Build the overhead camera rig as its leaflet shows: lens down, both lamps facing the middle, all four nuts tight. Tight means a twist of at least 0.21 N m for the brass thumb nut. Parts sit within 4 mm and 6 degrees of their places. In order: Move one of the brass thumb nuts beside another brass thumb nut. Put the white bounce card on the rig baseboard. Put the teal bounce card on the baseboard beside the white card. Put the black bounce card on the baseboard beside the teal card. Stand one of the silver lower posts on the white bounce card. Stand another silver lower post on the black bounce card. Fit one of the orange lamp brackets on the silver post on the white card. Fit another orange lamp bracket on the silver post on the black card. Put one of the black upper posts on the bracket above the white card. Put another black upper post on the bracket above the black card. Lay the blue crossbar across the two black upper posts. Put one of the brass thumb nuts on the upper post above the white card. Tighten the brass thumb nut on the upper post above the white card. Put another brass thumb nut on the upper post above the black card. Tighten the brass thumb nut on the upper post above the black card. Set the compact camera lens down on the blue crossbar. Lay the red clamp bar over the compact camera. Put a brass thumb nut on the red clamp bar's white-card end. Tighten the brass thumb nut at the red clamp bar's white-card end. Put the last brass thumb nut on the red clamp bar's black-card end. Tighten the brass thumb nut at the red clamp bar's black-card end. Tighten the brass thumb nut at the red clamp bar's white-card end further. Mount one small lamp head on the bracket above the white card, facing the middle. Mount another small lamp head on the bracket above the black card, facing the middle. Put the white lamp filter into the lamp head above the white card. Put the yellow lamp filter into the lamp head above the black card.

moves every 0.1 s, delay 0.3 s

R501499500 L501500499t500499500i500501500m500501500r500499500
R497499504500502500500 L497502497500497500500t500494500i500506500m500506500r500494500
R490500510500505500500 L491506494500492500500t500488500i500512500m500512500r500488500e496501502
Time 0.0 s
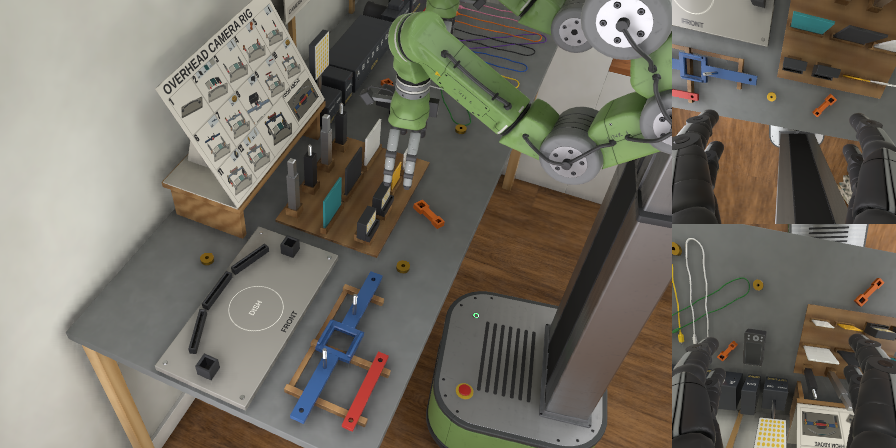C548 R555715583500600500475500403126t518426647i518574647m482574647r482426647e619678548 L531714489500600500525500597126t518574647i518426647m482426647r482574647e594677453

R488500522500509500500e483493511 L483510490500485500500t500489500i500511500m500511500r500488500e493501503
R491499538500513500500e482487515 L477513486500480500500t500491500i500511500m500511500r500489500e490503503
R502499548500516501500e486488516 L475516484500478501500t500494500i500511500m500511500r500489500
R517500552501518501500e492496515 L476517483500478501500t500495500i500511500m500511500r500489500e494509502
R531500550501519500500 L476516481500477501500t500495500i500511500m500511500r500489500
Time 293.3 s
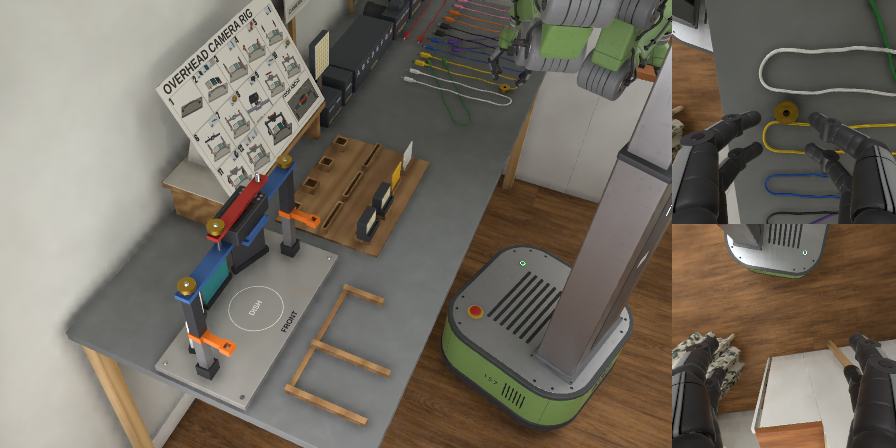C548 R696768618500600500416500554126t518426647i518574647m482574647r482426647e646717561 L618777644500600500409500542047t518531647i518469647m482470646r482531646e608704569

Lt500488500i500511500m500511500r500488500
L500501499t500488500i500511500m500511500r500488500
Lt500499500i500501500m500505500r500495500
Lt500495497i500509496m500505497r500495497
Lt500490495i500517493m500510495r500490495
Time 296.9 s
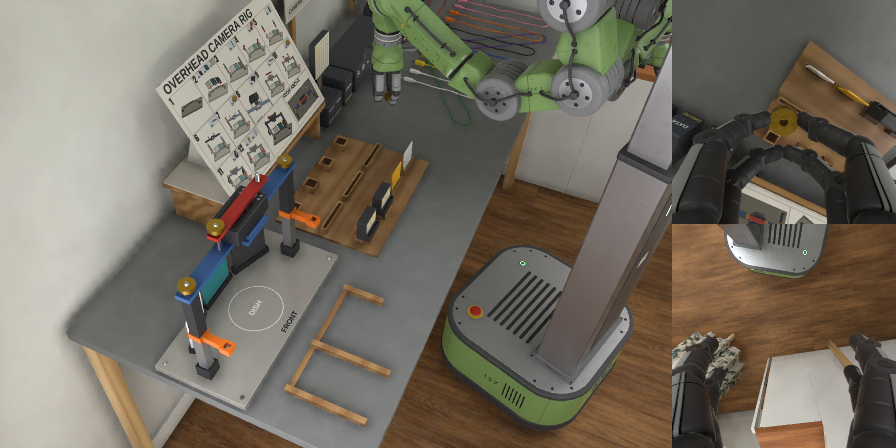C548 R696768618500600500416500554126t518426647i518574647m482574647r482426647e646718561 L521739568501600501522501402022t519519646i518480646m482494642r482506642e579702527

L466476449499468501500
L469476447499468500500
L470475445499468500500
L471474444499468501500
L473474443499468501500
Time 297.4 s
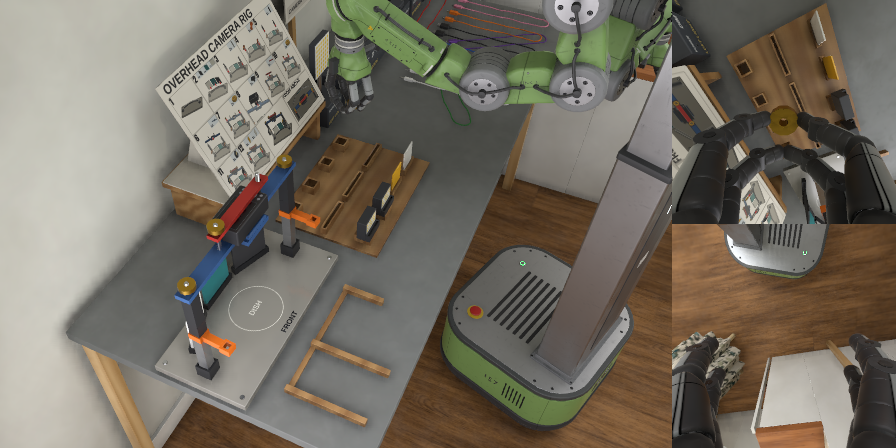C548 R696768618500600500416500554126t518426647i518574647m482574647r482426647e646718561 L502728545501600500568500427022t519519646i518480646m482494642r482506642e571694523

L476474442500468501500
L479475442500468501500
L481475442499469501500
L481475442499469500500
Re500501500 L481475442499468500500e478471475
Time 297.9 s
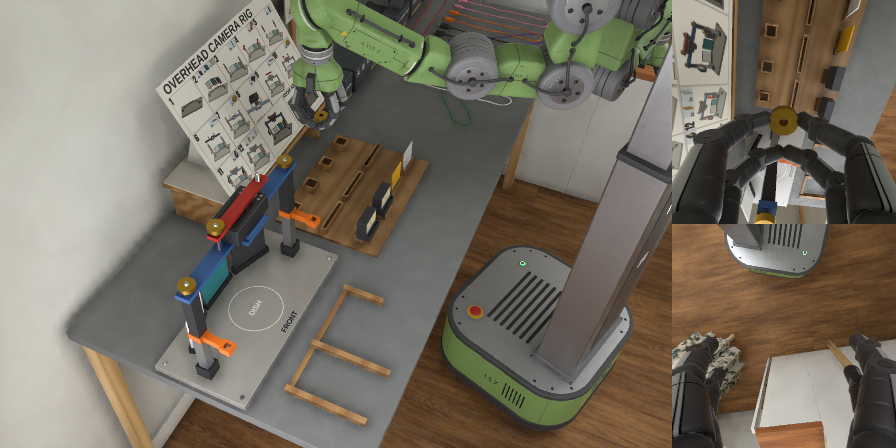C548 R696768618500600500416500554126t518426647i518574647m482574647r482426647e646718561 L488716516501600500597499476022t519519646i518480646m482494642r482506642e559681514

Re500502500 L481475442499468501500e478469474
Re500502500 L482475443499468501500e478473472
L483476444499469501500e477478471
L485479448499472501500
L486485454499476501500
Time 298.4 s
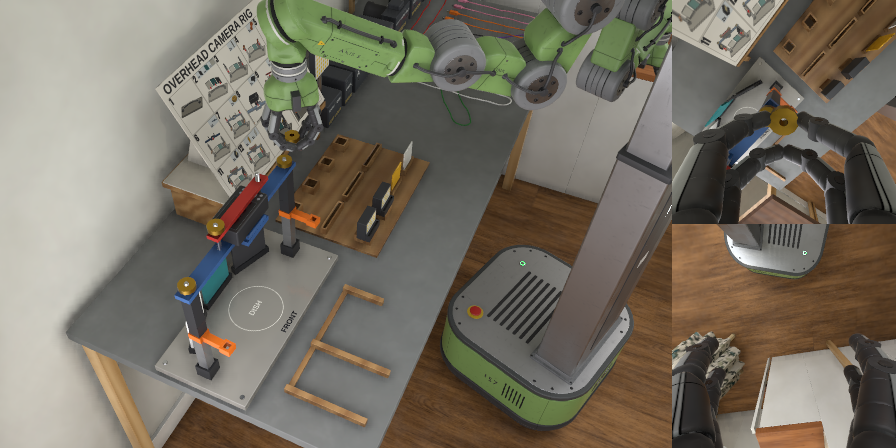C548 R696768618500600500416500554126t518426647i518574647m482574647r482426647e646718561 L476702482502600501592498539022t519519646i518480646m482494642r482506642e545663498

L491497470499484502500
L496507486499492502500
L499507497
L500502500
hold
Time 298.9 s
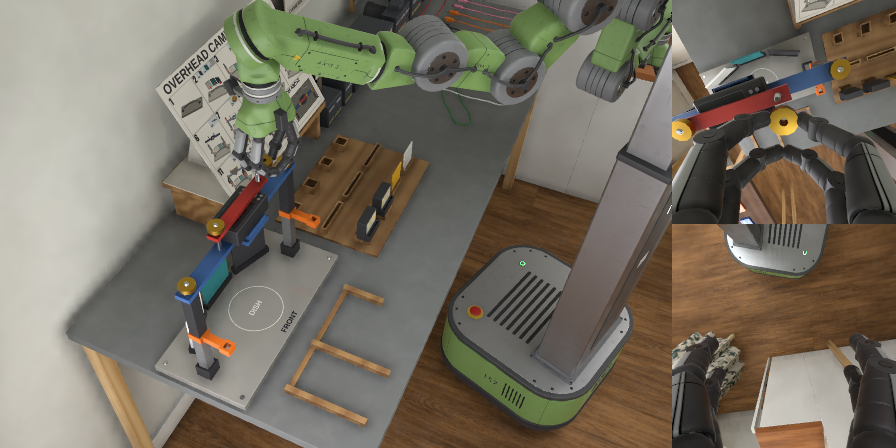C548 R696768618500600500416500554126t518426647i518574647m482574647r482426647e646718561 L469696459501600501569498573022t519519646i518480646m482494642r482506642e537659487

hold
hold
hold
L503498501
L503497502
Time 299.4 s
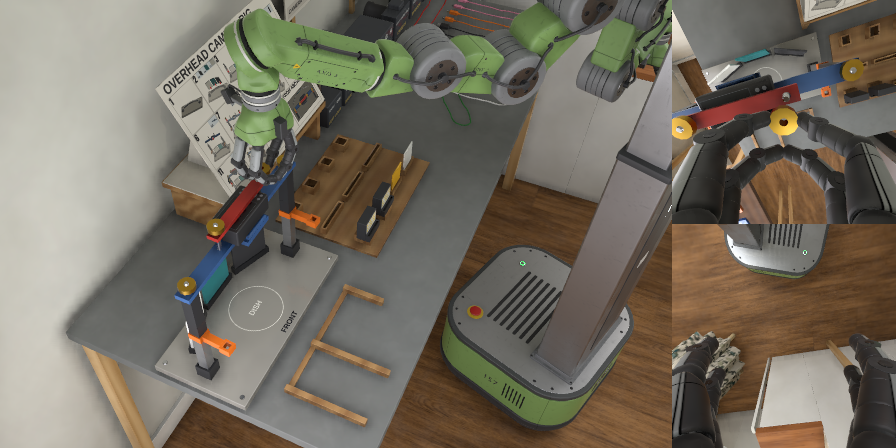C548 R696768618500600500416500554126t518426647i518574647m482574647r482426647e646718561 L469698459500600500568499573022t519519646i518480646m482494642r482506642e536660487

L503498502
hold
hold
hold
L501499500500498500500
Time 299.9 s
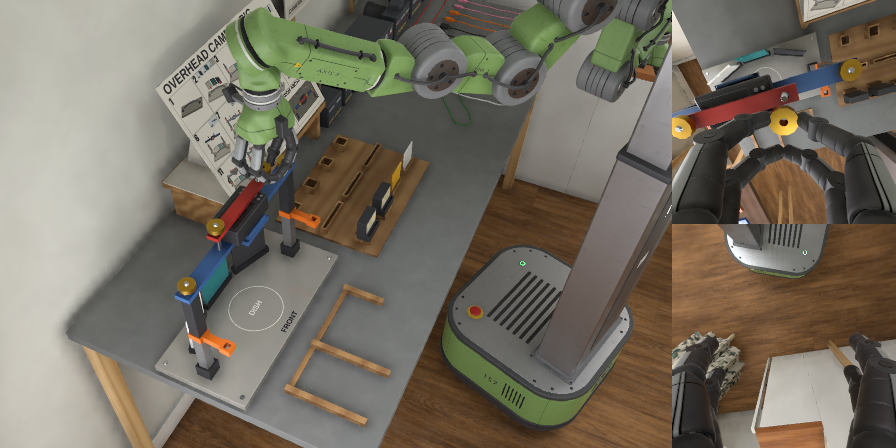C548 R696768618500600500416500554126t518426647i518574647m482574647r482426647e646718561 L469698459500600500568500573022t519519646i518480646m482494642r482506642e537660487

L501499501500496500500
L500499503500492500500
L500499505500488500500e498500502
L499500506500485500500e499500503
L499501506500484500500e499502503
L499501506500483500500
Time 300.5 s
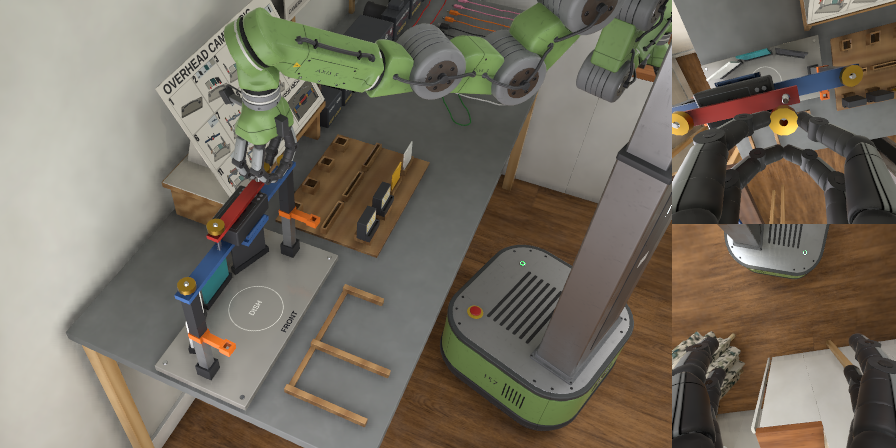C548 R696768618500600500416500554126t518426647i518574647m482574647r482426647e646718561 L469698460501600500562499579022t519519646i518480646m482494642r482506642e536661487

L500500505500483501500
L500501505500486501500
L501502504500492500500
L501502503500496500500
L501503502
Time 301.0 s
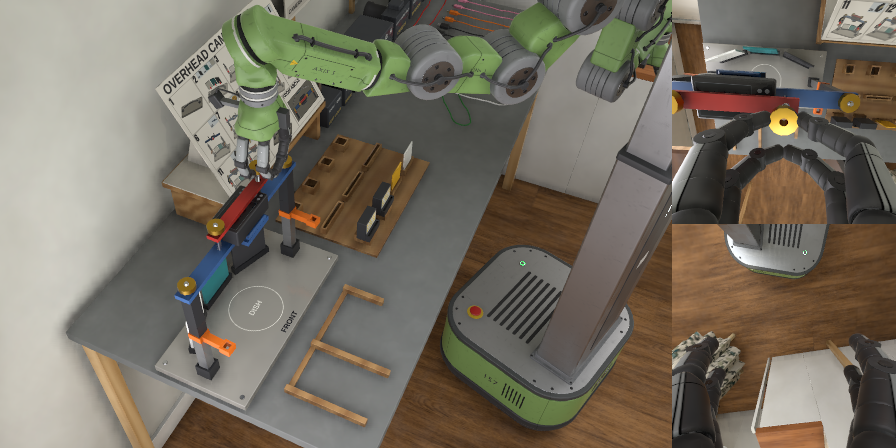C548 R696768618500600500416500554126t518426647i518574647m482574647r482426647e646718561 L467699463500600500534500594022t519519646i518480646m482494642r482506642e536663489

L502505501
L502505500
L501505500
L501504501
L501504501
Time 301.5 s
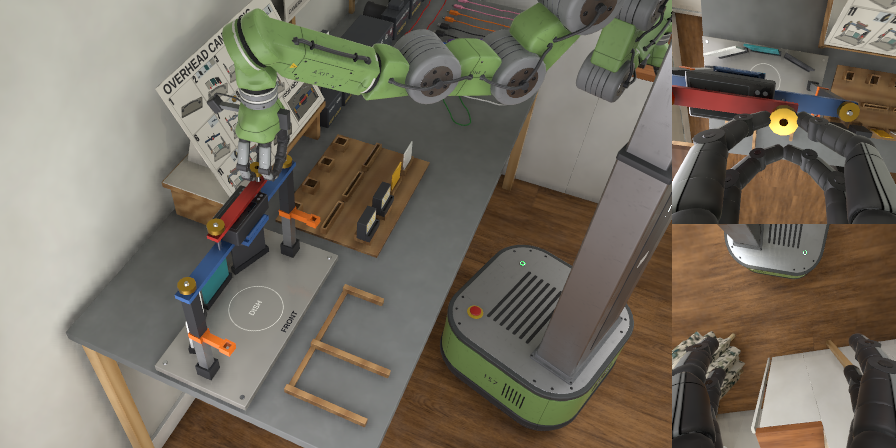C548 R696768618500600500416500554126t518426647i518574647m482574647r482426647e646718561 L467702464500600500531500595022t519519646i518480646m482494642r482506642e536665489

L502504500
L502503500
L502501500
hold
hold
